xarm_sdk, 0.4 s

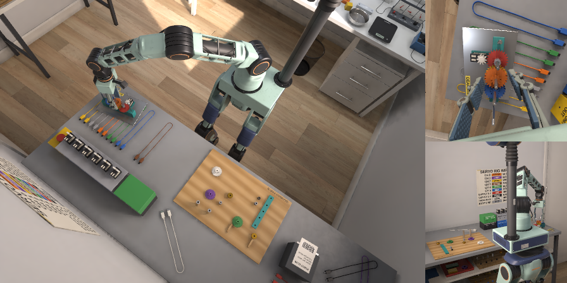R 427 -471 97, 0 0 -100, 85 52 0, 56. Base. Camera 781 187 1173, -39 -14 -91, -56 82 11
arm.set_servo_cartesian([426.9, -470.7, 96.8, 180.0, 0.2, 121.6])
arm.set_gripper_position(346)
base.move(0.0, 0.0, 0.0)

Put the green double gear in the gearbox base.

arm.set_servo_cartesian([427.0, -465.6, 155.6, 180.1, 0.2, 121.7])
base.move(-0.1, 0.1, 0.0)
